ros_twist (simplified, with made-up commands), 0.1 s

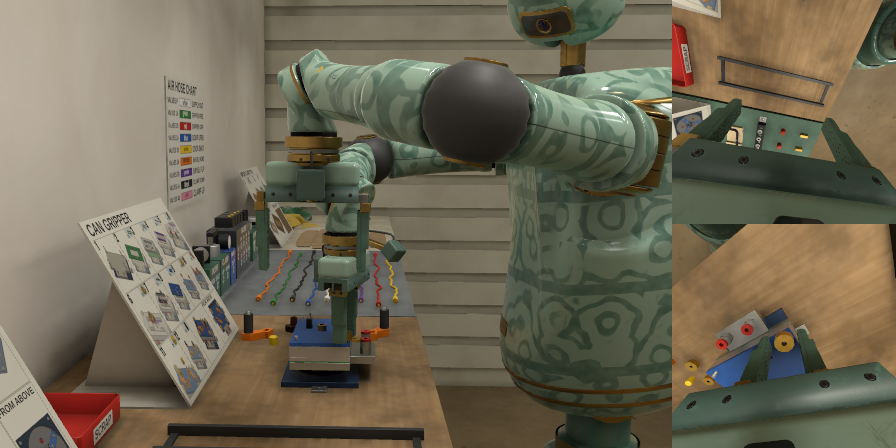R 397 45 87, 0 0 -100, 25 97 0, 36. L 423 254 233, 1 1 -100, -100 -3 -1, 108. Base. Camera 324 1140 384, 8 -99 -12, -100 -8 0

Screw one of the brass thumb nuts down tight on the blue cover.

right_twist: {linear: {x: 0.000, y: 0.000, z: 0.000}, angular: {x: 0.00, y: 0.00, z: 0.00}}
right_gripper: {position: 0.040}
left_twist: {linear: {x: 0.000, y: 0.000, z: 0.000}, angular: {x: 0.00, y: 0.00, z: 0.00}}
left_gripper: {position: 0.108}
cmd_vel: {linear: {x: 0.000, y: 0.000}, angular: {z: 0.00}}
